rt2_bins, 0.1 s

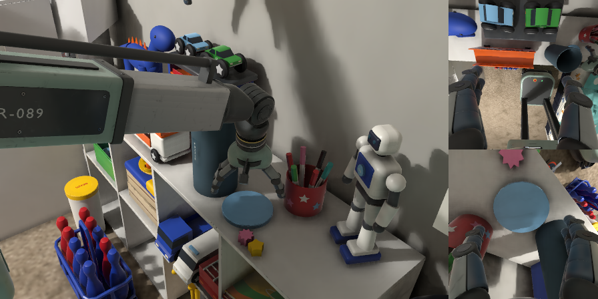R 630 -93 65, 13 16 -98, -69 72 2, 126, tips 0 -75 145, 12 74 147, -12 74 146. L 649 231 424, 0 0 -100, 0 -100 0, 126, tips 0 75 145, 12 -74 147, -12 -74 147. Camera 157 -620 650, 50 66 -56, 80 -61 1

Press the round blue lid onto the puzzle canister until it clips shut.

0 128 128 124 128 128 128 0 128 128 128 128 128 128 128 128 128 128 128 128 128 128 128 0 128 128 128 128 128 128 128 128 128
